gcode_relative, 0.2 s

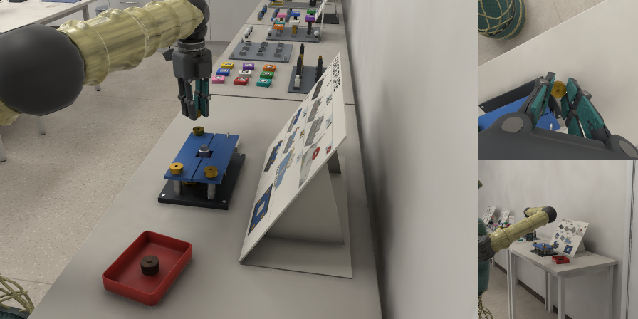R 719 236 925, 1 1 -100, 78 63 1, 23. Base. Camera 822 -769 1358, 1 87 -50, 100 0 1

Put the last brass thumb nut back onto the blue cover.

G91 G1 X14.4 Y-14.1 Z12.4 A0.1 B0.0 C19.9 S16.7
